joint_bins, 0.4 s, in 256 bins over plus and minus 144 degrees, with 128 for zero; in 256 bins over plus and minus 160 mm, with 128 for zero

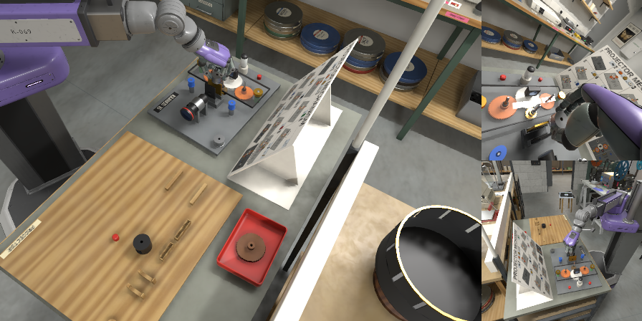R joints -56 93 59 4 -56 -7, 393 551 130, 1 0 -100, 47 88 0, 24, tips 16 29 122, 24 67 122, 6 68 123, -8 29 65, -17 31 57. Torso joints 662. Base. Camera 1033 111 842, -42 37 -83, 59 80 6

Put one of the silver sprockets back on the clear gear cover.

120 127 127 123 129 136 26 128 129 128 128 127 127 128 127 127 128 128 128 128 128 128 128 128 128 128
